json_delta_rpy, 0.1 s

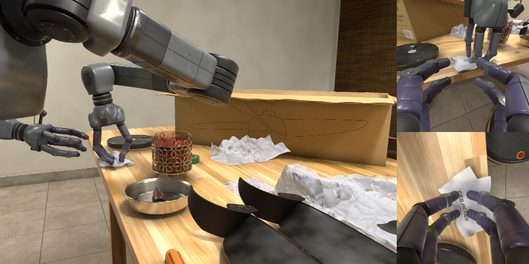R 476 -12 21, 11 -14 -98, -56 81 -18, 13, tips 22 -15 176, 22 17 176, -22 16 176, -22 -15 176. L 465 132 50, 40 -89 -23, -91 -41 0, 50, tips 22 35 176, 22 -34 176, -22 -34 176, -22 35 176. Camera -379 -660 296, 91 38 -18, 39 -92 0

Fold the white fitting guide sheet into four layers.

{"right": {"position": {"x": 0.9, "y": -1.7, "z": 0.0}, "rotation": {"roll": 0.1, "pitch": 0.0, "yaw": 0.7}}}
